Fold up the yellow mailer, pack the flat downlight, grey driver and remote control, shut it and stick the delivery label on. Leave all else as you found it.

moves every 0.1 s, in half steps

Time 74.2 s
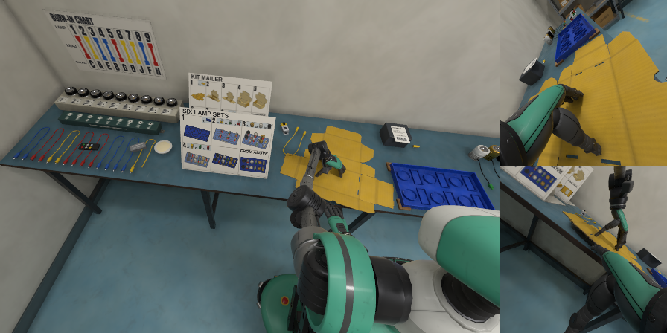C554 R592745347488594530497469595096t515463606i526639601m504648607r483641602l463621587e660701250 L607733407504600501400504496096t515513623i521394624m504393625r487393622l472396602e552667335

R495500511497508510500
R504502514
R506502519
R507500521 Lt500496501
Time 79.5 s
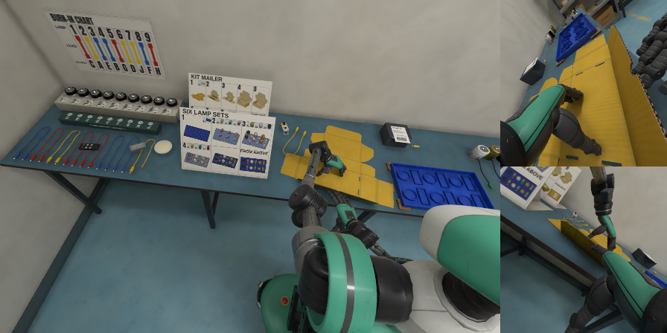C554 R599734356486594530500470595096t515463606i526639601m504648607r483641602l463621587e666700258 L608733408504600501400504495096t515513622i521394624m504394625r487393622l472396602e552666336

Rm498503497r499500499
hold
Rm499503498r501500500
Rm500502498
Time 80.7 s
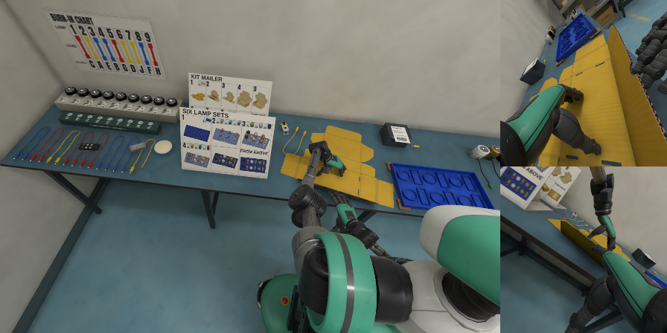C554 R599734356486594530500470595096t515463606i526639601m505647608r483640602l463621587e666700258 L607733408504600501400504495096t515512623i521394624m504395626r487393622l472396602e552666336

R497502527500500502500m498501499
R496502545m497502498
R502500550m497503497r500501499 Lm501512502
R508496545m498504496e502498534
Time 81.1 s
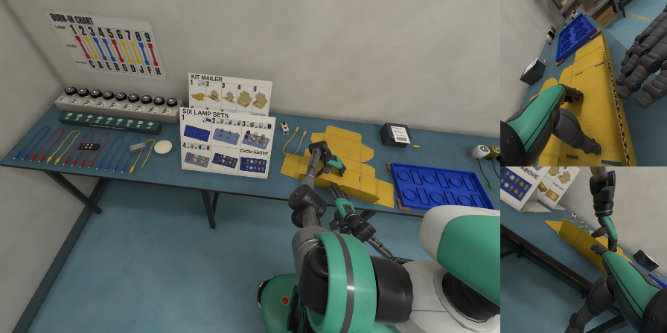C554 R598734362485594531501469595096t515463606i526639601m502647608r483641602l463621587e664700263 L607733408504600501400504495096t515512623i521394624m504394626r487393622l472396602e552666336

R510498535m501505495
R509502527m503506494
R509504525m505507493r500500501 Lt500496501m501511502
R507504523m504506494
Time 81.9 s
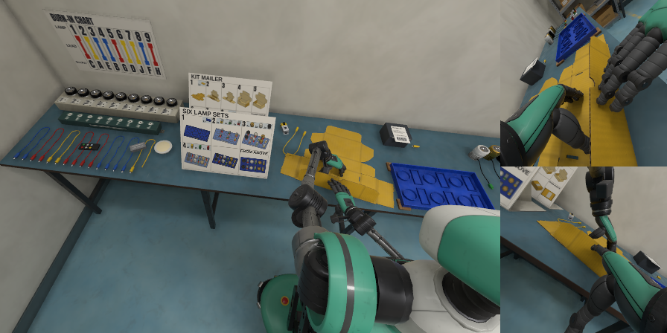C554 R601734370485594531501469595096t515463606i526639601m506652604r484641601l463621587e665700268 L607733408504600501400504495096t515512623i521394624m504395626r487393622l472396602e552666336

Rm497494505r498504494
R500504502m495492507r498500499
Rm494489509r499496504
Rm494491507r501496505 Lm501509502
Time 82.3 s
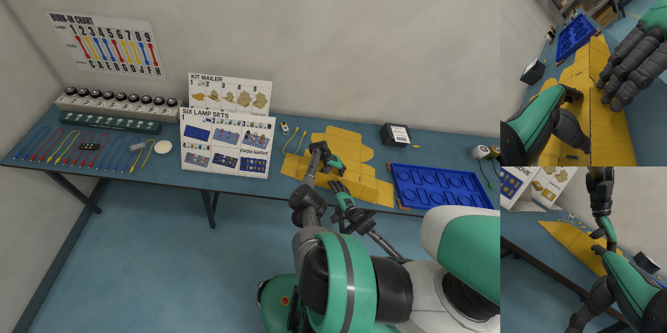C554 R600734369485594531500468595096t515463606i526639601m503643611r481642599l463621587e665700268 L607733408504600501400504495096t515512623i521394624m504395626r487393622l472396602e552666336

Rm495496504 Lm501509501
Rm498502499
Rm500506495r501500501
Rm503511490 Lt501496501
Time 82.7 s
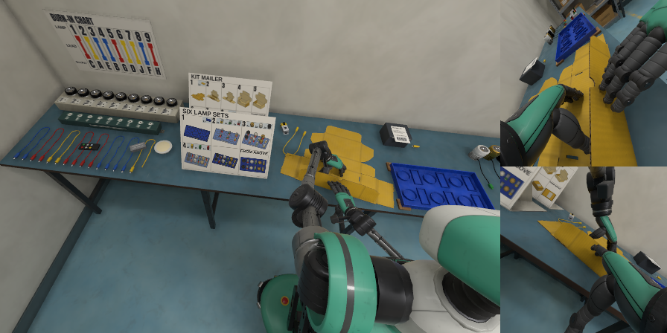C554 R601734369485594531500469595096t515463606i526639601m502643612r483641601l463621587e665700268 L607733408503600501400503495096t515512623i521394624m504395625r487393622l472396602e552666336

Rm505514486 Lm501508502
Rm506514484
Rm503509489
Rm499498502
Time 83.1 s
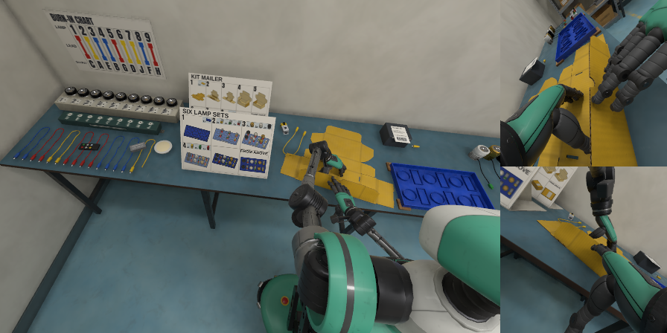C554 R601734369485594531501469595096t515463606i526639601m508659595r484640602l463621587e665700268 L607733408503600501400503495096t515512623i521394624m504394625r487393622l472396602e552666336

Rm496492510r499500499
Rm496492509
Rm498493507r498501499
Rm496490509r499501500 Lm501508503
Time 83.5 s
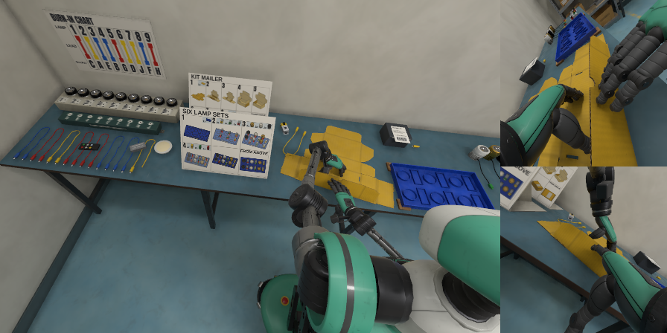C554 R601734369485594531501468595096t515463606i526639601m506650605r483641601l463621587e665700268 L607733408503600501400503495096t515512623i521394624m504394625r487393622l472396602e552666336

Rm495487511r500500501
Rm495488510r501500501 Lm500507503
Rm497494505
Rm500504497r502499500 Lm500507502
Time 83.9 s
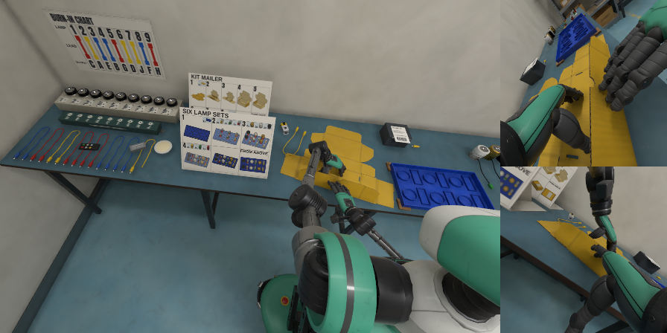C554 R601734369485594531501468595096t515463606i526639601m501638615r483641602l463621587e665700268 L607733408504600501400504495096t515511623i521394624m504394626r487393622l472396602e552666336

Rm503512490r502503496
Rm505516485r500502497 Lt501497500
Rm506515485r499500500 Lm500507501
Rm504513484
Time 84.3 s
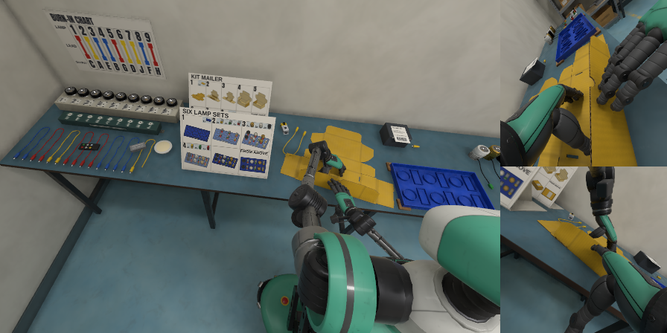C554 R601734369485594531501469595096t515463606i526639601m508655600r484642600l463621587e665700268 L607733408503600501400503496096t515512622i521394624m504394626r487393622l472396602e552666336

Rm500506492r499498502 Lt502497501
Rm497495506r498497503
Rm496491511r497496504 Lt502496501
Rm497492510r496496504 Lm501506502
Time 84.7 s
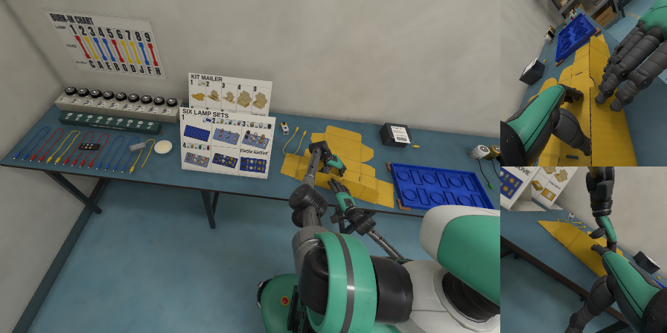C554 R601734369485594531501468595096t515463606i526639601m506652603r483640603l463621587e665700268 L607733408503600501400503496096t515512622i521394624m504394625r487393622l472396602e552666336

Rm497492508r496496503
Rm496489510r497499501
Rm496489509r499501499
Rm497492506r501505496
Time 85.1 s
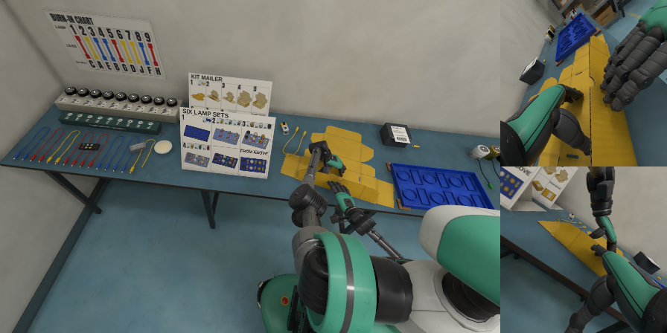C554 R600734369485594531500468595096t515463606i526639601m503642612r481638605l463621587e665700268 L607733408503600501400503496096t515511622i521394624m504394625r487393622l472396602e552666336

Rm499500499r503507493
Rm502507494r504508491
Rm503511491r504505492
Rm505513489r501500499
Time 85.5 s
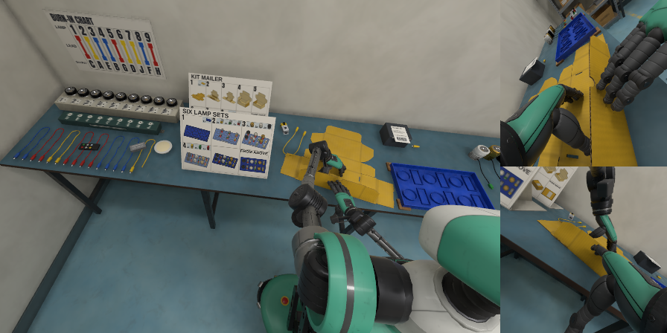C554 R601734369485594531501469595096t515463606i526639601m505645609r486646596l463621587e665700268 L607733408503600501400503496096t515511622i521394624m504394625r487393622l472396602e552666336

Rm504513487r498496504
Rm501511487r497496506
Rm497506492r498497504 Lm500507502
Rm496497503r497495505
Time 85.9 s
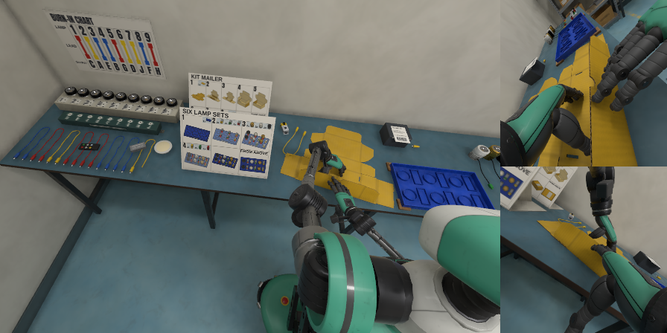C554 R601734369485594531501469595096t515463606i526639601m506657596r485642600l463621587e665700268 L607733408503600501400503496096t515511622i521394624m504394625r487393622l472396602e552666336

Rm497492509r496493506
R500504504m498488513r495493507
Rm498488512
Rm498488511r499500500
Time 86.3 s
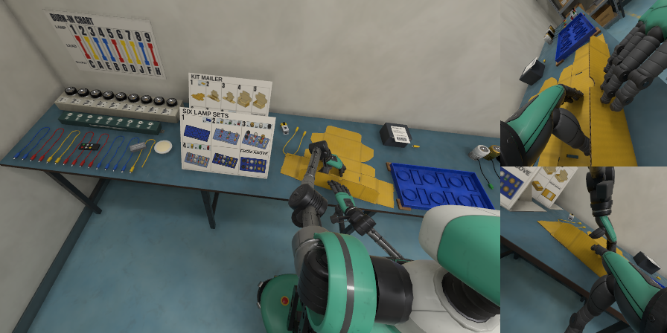C554 R600734369485594531500468595096t515463606i526639601m504646609r481637606l463621587e665700268 L607733408503600501400503496096t515511622i521394624m504394625r487393622l472396602e552666336

Rm499492507r501504496
Rm500503498r502507492
Rm501508494r504509490
Rm501510491r504509489
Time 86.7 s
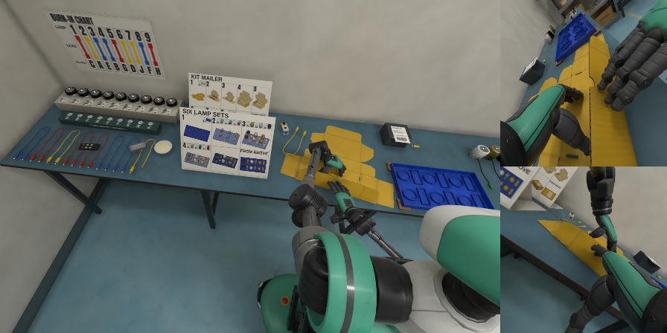C554 R600734369485594531501469595096t515463606i526639601m504643612r485645597l463621587e665700268 L607733408503600501400503496096t515511622i521394624m504394625r487393622l472396602e552666336

Rm501511488r501501499
Rm500509490r498496505
R500502498m499509489r498494507
R499504474m497506493
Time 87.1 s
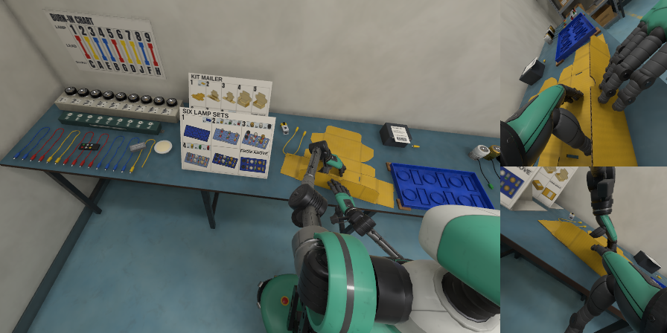C554 R600734368485594531501469595096t515463606i526639601m506654600r484642601l463621587e665700267 L607733408503600501400503496096t515511622i521394624m504394625r487393622l472396602e552666336

R500504452m496501499r499498502
R503506439m494493508
R504504437496502500500m495491511e518498453
R504506437m498490510
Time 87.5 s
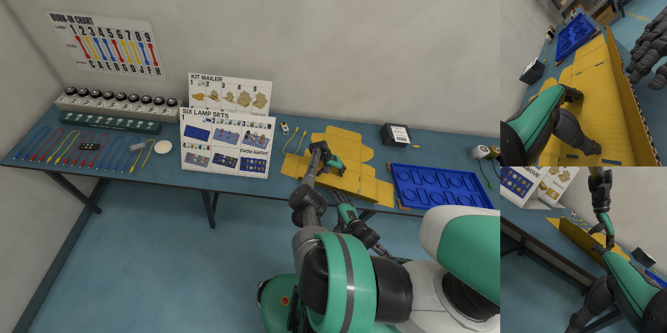C554 R601735355485594530501470595096t515463606i526639601m500648608r483641602l463621587e668700258 L607733408503600501400503496096t515512622i521394624m504394625r487393622l472396602e552666336

R504506447m503496504
R502504469m504501499 Lm499507501
Rm503504496
hold
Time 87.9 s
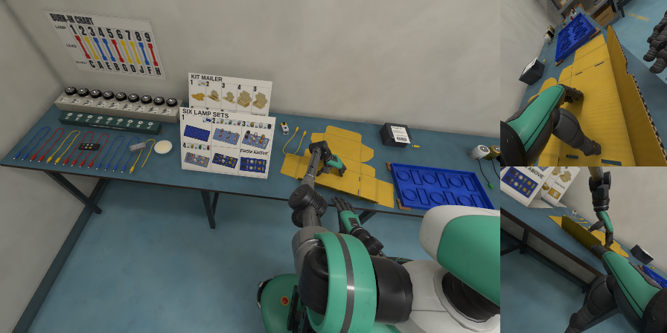C554 R601735349485594530501470595096t515463606i526639601m504647608r483641602l463621587e670699252 L607733408503600501400503496096t515512622i521394624m504394625r487393622l472396602e552666336

hold
hold
Lm500506502
R501504506
Lm500506503
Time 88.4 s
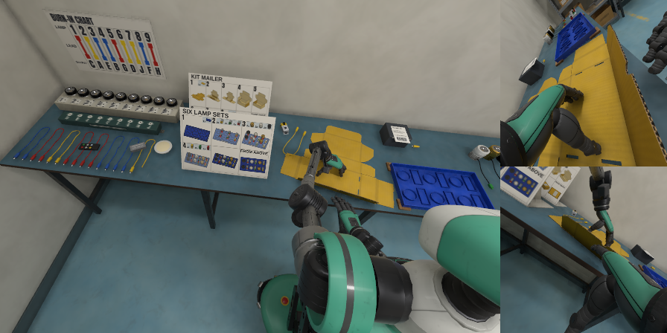C554 R601735349485594530501470595096t515463606i526639601m504648607r483641602l463621587e670699252 L607733408503600501400503496096t515512622i521394624m504394625r487393622l472396602e552666336

hold
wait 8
Lm500506501
hold
L495524495
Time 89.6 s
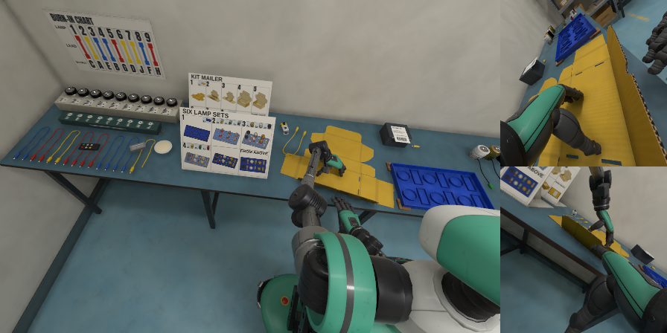C554 R601736349485594530501470595096t515463606i526639601m504648607r483641602l463621587e670699252 L607733408503600501400503496096t515511622i521394624m504394625r487393622l472396602e552666336

hold
hold
hold
hold
hold
Lm500506502
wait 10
R505496507494496499500
R508490513486490498500
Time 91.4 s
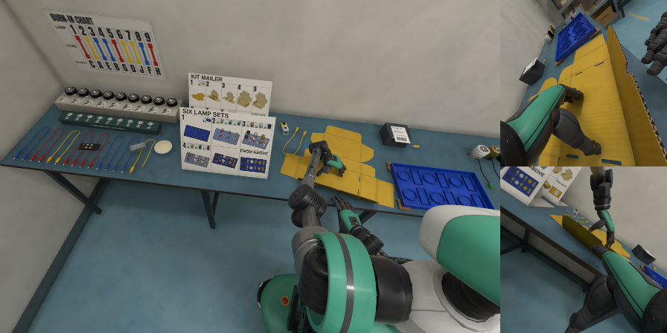C554 R602735350485595527499473596096t515463606i526639601m504648607r483641602l463621587e670699253 L607733408503600501400503496096t515511622i521394624m504393625r487393622l472396602e552666336

R510486515484488498500
R510488513482488498500
R510486513482490498500 Lm500507503
R510486515484490498500
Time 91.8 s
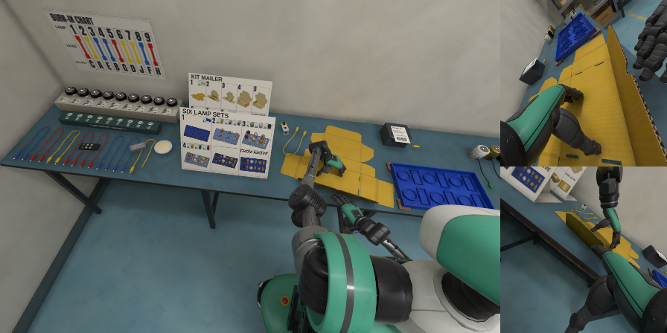C554 R604732352485598513491485599096t515463606i526639601m504648607r483641602l463621587e673699261 L607733408503600501400503496096t515511622i521394624m504394626r487393622l472396602e552666336

R510486515484490498500
R510488515484488498500
R510488513484488498500
R510488513484490498500 Lm500506501
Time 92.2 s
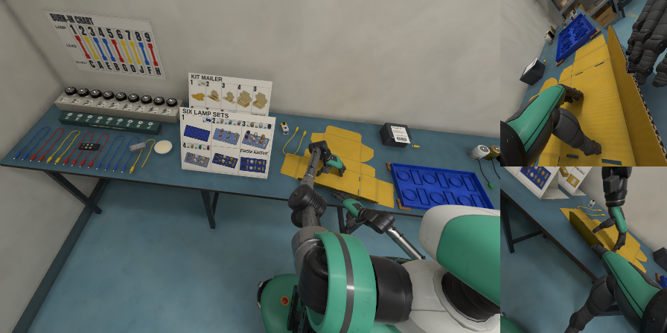C554 R606729353486599500483497598096t515463606i526639601m504648607r483641602l463621587e675697268 L607733408504600501400504496096t515511622i521394624m504394626r487393622l472396602e552666336

R505492509
R501498506496498500500
Lm499506501
hold
hold
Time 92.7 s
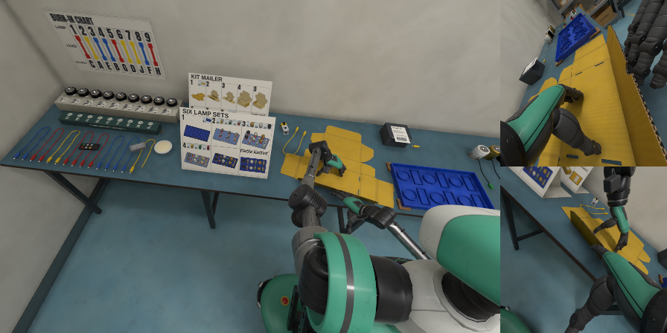C554 R606729354486599497481500598096t515463606i526639601m504648607r483641602l463621587e676697271 L607733408503600501400503496096t515511622i521394624m504394625r487393622l472396602e552666336

hold
R500502500 L495524493
R500502496 L495524489 B502500500
R499500492 L494524483 B505500500
R499500490 L494524481 B508500500
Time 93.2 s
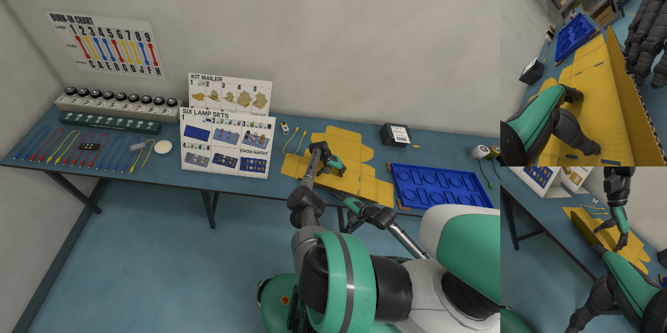C554 R606728353486599497481500598096t515463606i526639601m504648607r483641602l463621587e676697271 L607733408503600501400503496096t514511622i521394624m503394625r487393622l472396602e551668335

R498502486 L493524477m501506502 B509500500
R498502480 L493524473m501506502 B511500500
R497502476 L492524469 B512500500
R497502474 L492524465 B514500500
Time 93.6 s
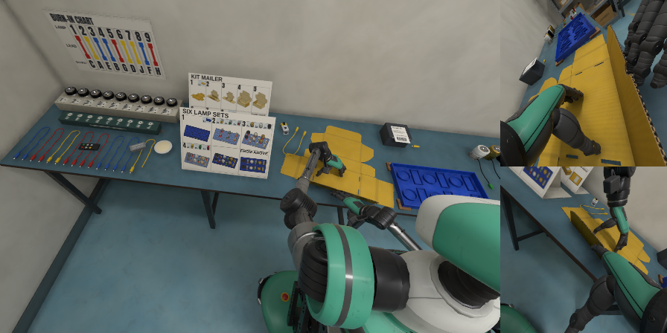C554 R606728353486599497481500598096t515463606i526639601m504648607r483641602l463621587e677697272 L607733408503600501400503496096t515511622i521394624m503394625r487393622l472396602e546674336

R497502472 L491524463t503497501 B515500500
R497502472e510498483 L491524461m502507502 B516500500
R496500470 L491524461 B516500500
R496500470 L491524461t504497501 B516500499
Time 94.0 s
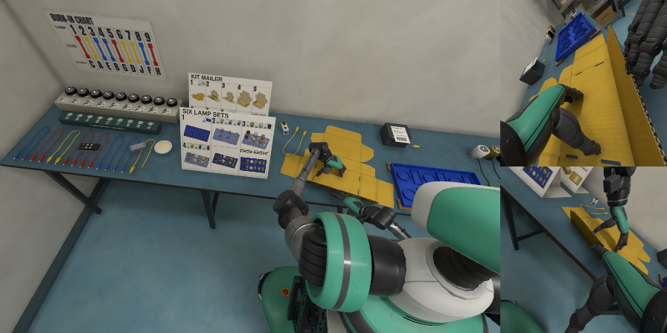C554 R606729353486599497481500598096t515463606i526639601m504648607r483641602l463621587e680697274 L607733408503600501400503495096t514511622i521394624m503394625r487393622l472396602e541680338

R496500470 L491524461 B516500499
R496502470 L491524463m502506502 B515500500
R497500474 L492524465 B514500500
R497502476 L492524467 B513500500
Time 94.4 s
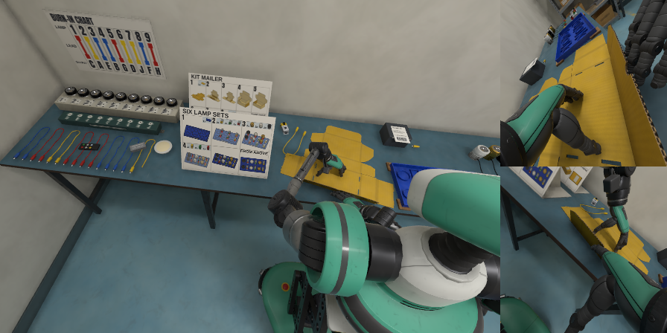C554 R606729353486599497481500598096t515463606i526639601m504648607r483641602l463621587e682697276 L607733408503600501400503495096t515511622i521394624m504394625r487393622l472396602e537683340

R498500480 L492524469 B512500500
R498500482 L495524472 B510500500
R498500486 L493524477 B507500500
R499500492 L494524481 B505500500
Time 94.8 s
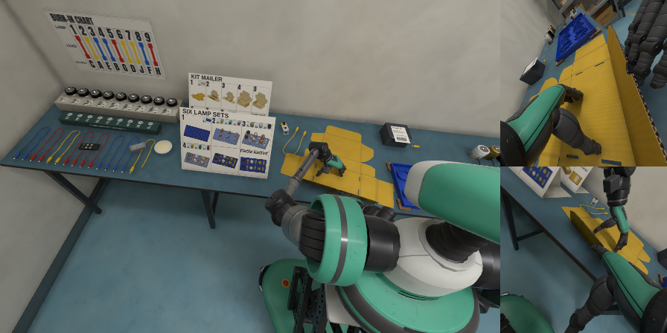C554 R606729354486599497481500598096t515463606i526639601m504648607r483641602l463621587e683696277 L607733408503600501400503495096t515511622i521394624m504394625r487393622l472396602e535685341

R500500496
R500500498 Lm501506502
hold
hold
